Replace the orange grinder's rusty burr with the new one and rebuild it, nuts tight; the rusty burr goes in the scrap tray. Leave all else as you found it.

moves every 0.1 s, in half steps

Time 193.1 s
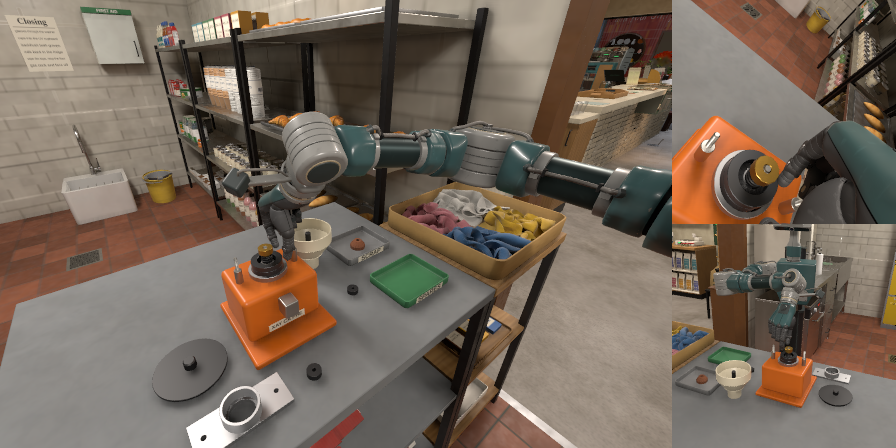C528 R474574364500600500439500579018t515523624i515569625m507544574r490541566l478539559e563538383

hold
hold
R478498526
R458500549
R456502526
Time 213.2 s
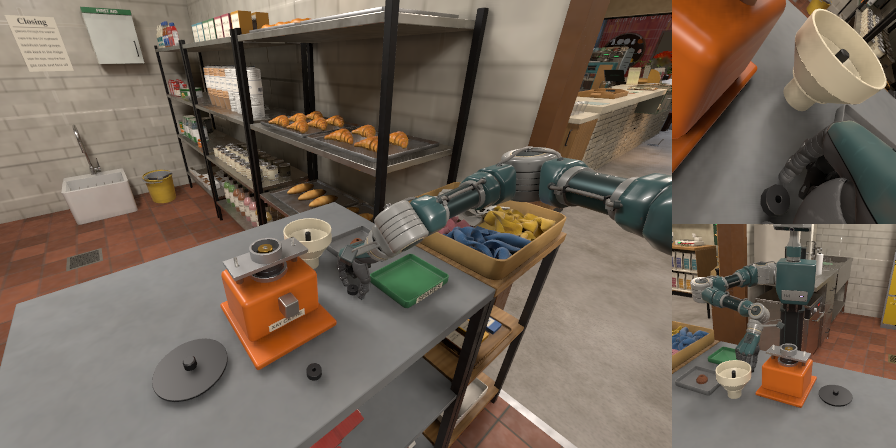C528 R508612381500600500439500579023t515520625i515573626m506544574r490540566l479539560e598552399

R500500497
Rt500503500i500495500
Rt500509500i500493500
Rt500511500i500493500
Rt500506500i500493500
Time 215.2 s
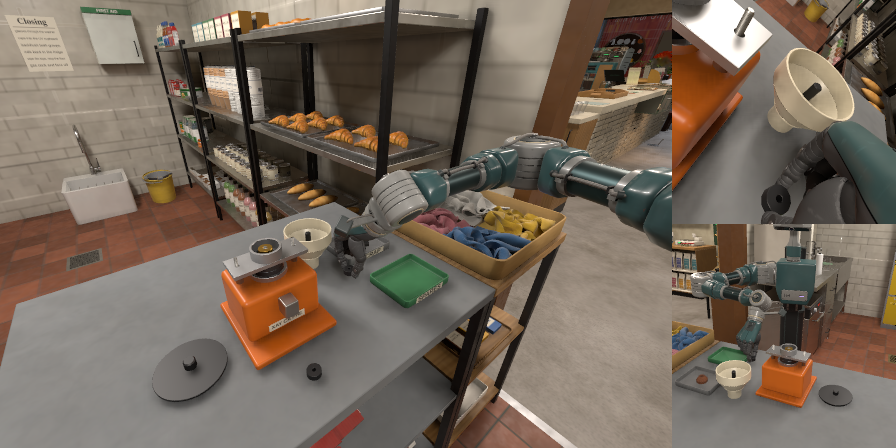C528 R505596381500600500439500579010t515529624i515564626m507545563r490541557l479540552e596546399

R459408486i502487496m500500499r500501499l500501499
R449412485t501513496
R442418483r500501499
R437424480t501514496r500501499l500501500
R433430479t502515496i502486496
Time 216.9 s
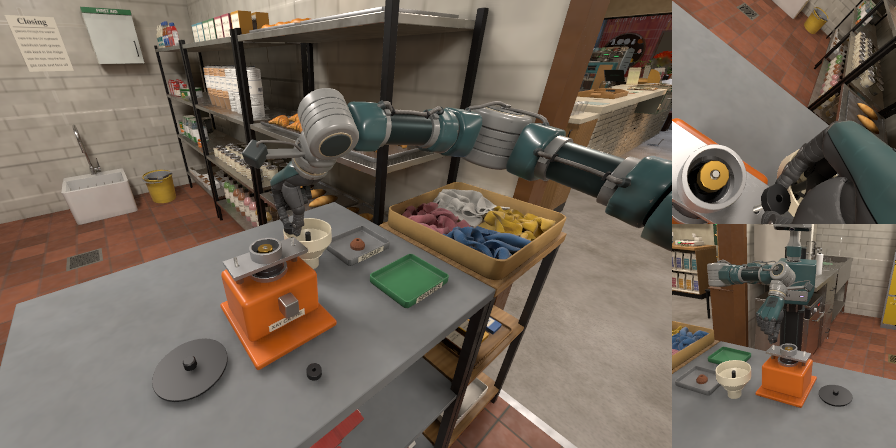C528 R478568374500600500439500579010t515529624i516564625m507545563r490543556l478542551e570531387

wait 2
R500502497
R500504494
R500508494
R502510496
R500510497
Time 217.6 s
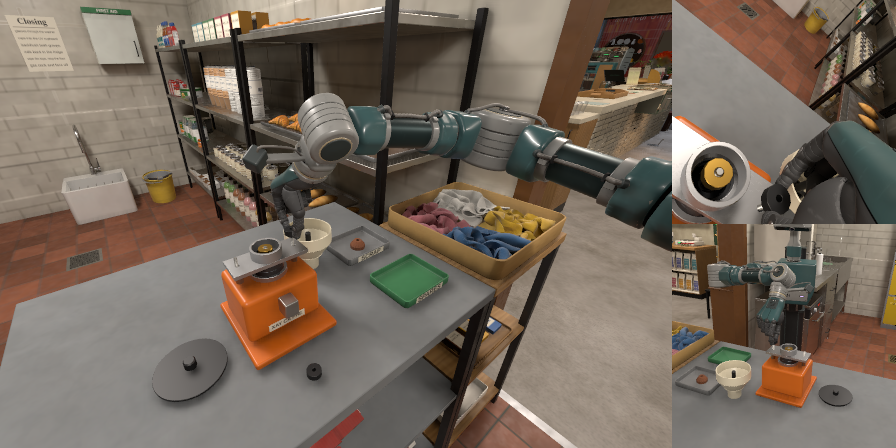C528 R478570373500600500439500579010t515529624i516564625m507545563r490543556l478542551e570532387

R500510497
R502510496
R502510496
R500510497
R500510497
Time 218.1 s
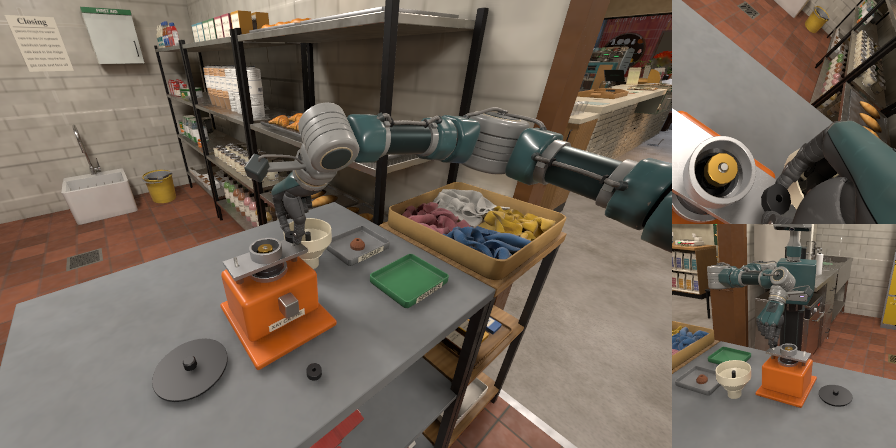C528 R478573373500600500439500579010t515529624i516564625m507545563r490543556l478542551e570533387

R500508497
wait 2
Rt502513496i502487496
Rt501504499i501496499
Rt500499500i500501500
Rt500499500i500501500
Rt500498500i500502500
Rt500498500i500502500
Rt500496500i500504500
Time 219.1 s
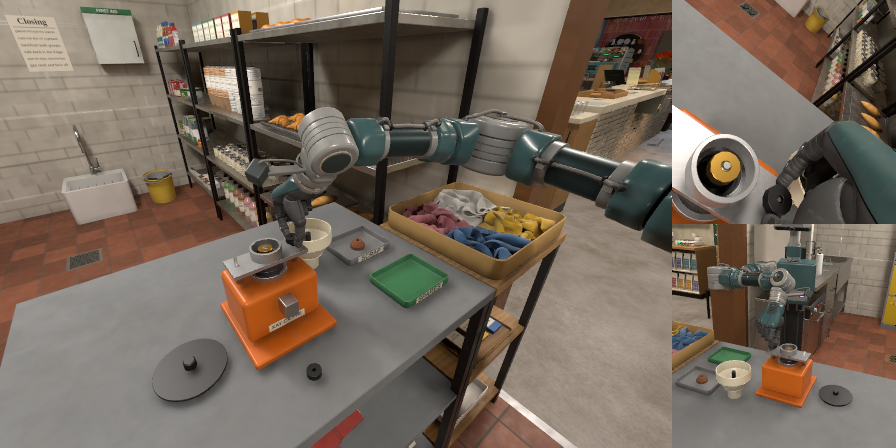C528 R478574373500600500439500579014t515526624i516567625m507545563r490543556l478542551e570534387

Rm500499502r500499502l500499501
Rm500499506r500499504l500498504
Rm500499509l501497504
Rm500499507r500499506l501499505
Rm499500505r500500504
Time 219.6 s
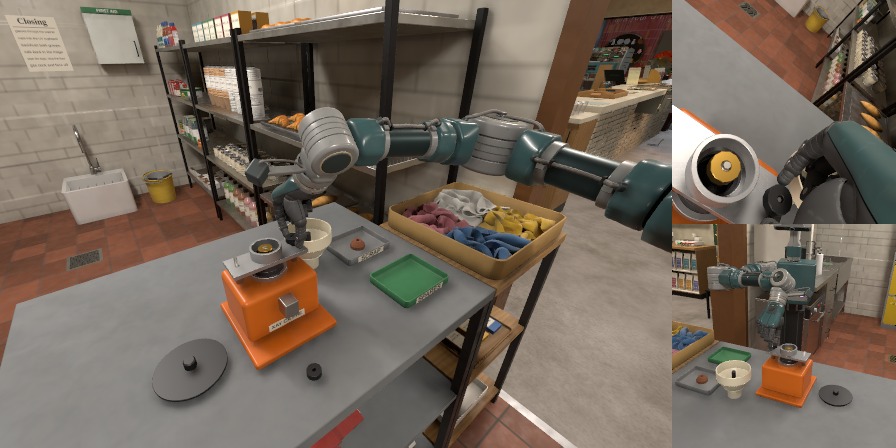C528 R478574373500600500439500579018t515523624i516570626m507543571r490541560l479539555e570534387

R500498494m499500503r500500503l500500503
R498498472r500500502
R497498453l500500502
R508498473m500501501r500500502
R522498506r500499501l501500501
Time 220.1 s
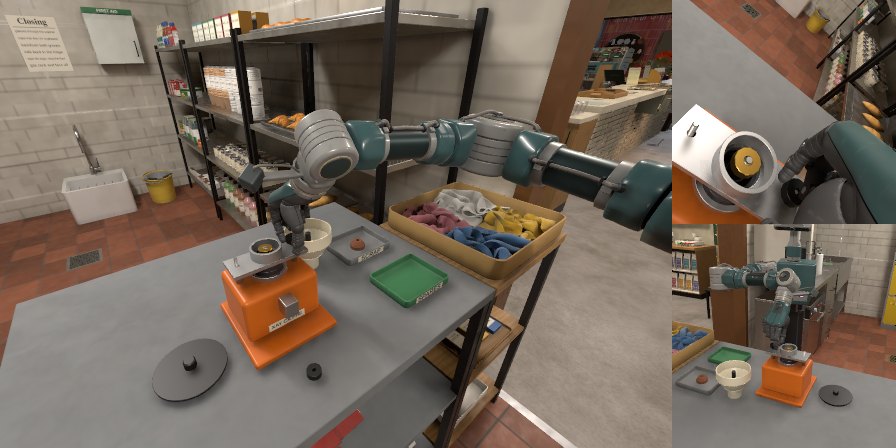C528 R478574368500600500439500579020t515523624i516574626m506543574r490541565l478540559e568534386

R538500525i499496499r500499501
R540500531i498493499
R512500541i498488498e518498510
R472498549i500491499
R456500523i500499500
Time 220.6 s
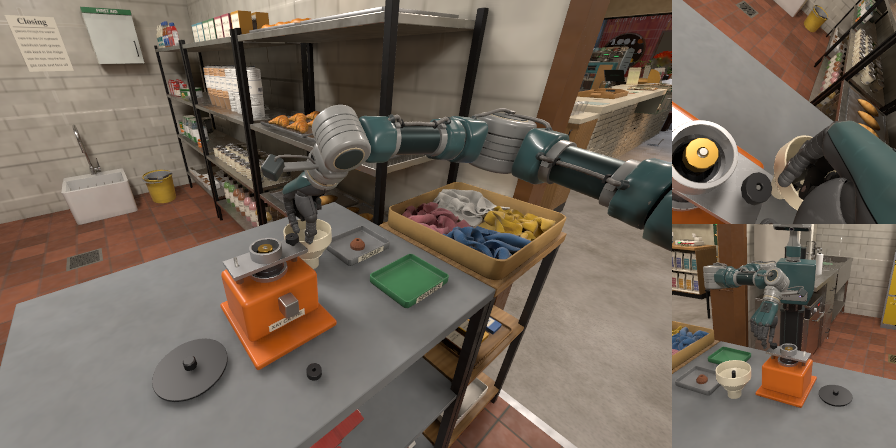C528 R481574378500600500439500579018t515523624i515568625m506544574r490540566l479539559e574534390

R459502486i500502500
R465500470i500502500
R467498465t508503500
R491500453t512508500
R525500445t510511500
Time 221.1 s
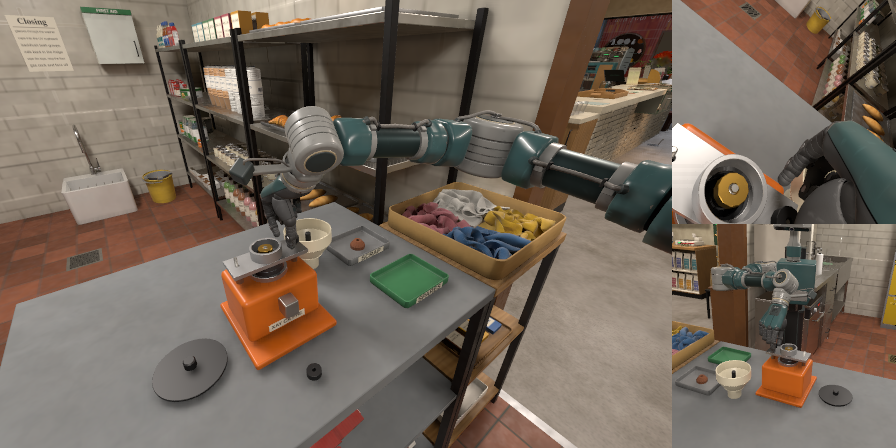C528 R473574372501600500438501579021t515521624i515570625m506544574r490540566l479539559e566534384

R545498471t502504500e524494516
R541496508t498500500
R539500526
R542502532
R513500543i498490499
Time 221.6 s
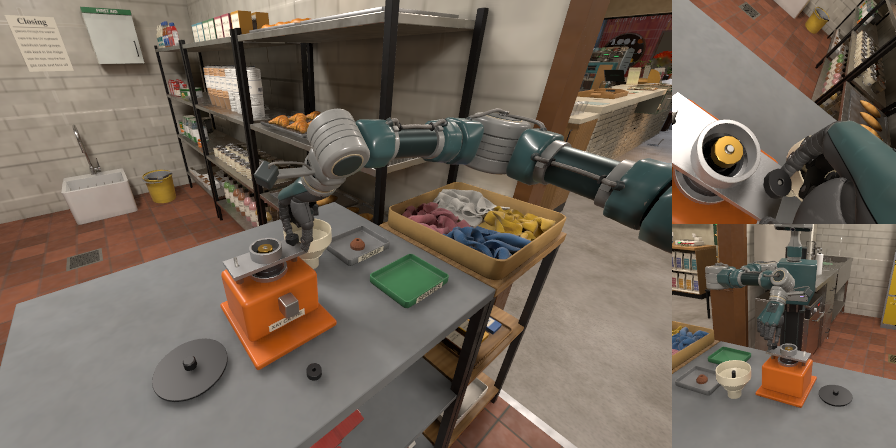C528 R483574372500600500439500579021t516524624i515575626m506544574r490540566l479539559e574534390

R472498549i500492499
R454500522i500498500
R459502484i500501500
R464498468
R465498467
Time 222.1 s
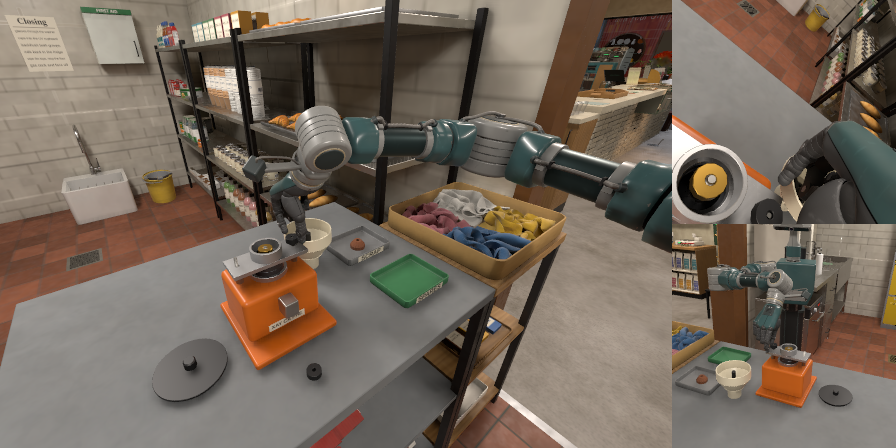C528 R476574376501600500439501579025t506517624i515570625m506544574r490540566l479539559e569535386

R491498453t511508500e482492487
R525500445t510511499e506492503
R545498471t503504500
R542498510t499500500
R539498526i500499500
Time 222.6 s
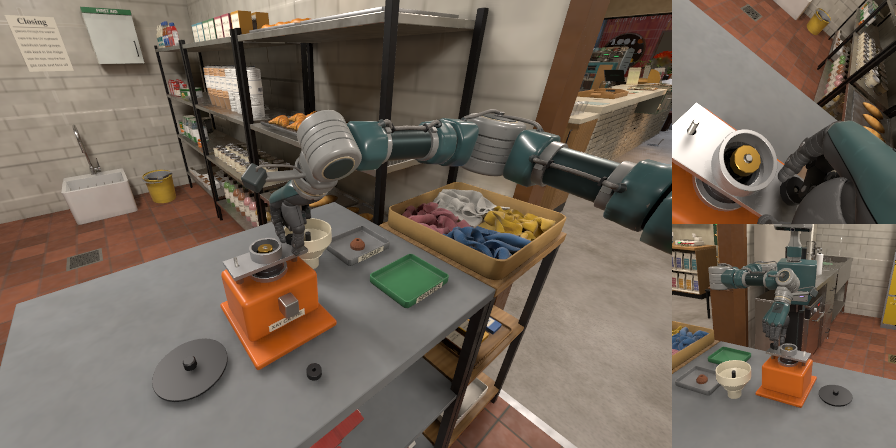C528 R479574368499600500438500578020t517524624i516575626m506544574r490540566l479539559e570534387

R540500531t498499500
R510500540i499490499
R472498549i500493499
R454502522i500498500
R461502485i500501500e465492478
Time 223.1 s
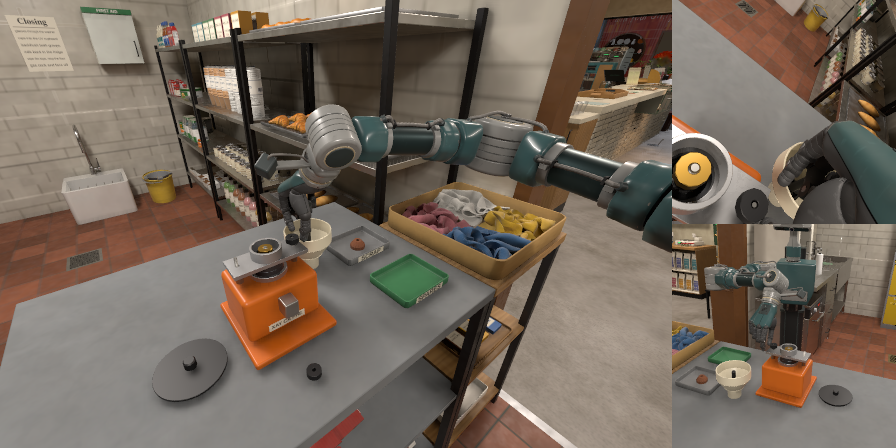C528 R479574379501600500439501579019t514523624i515569625m506544574r490540566l479539559e572535389

R464498468e462492475
R464498465
R490500452t512508500
R527500444t510511499
R546498473t503504500
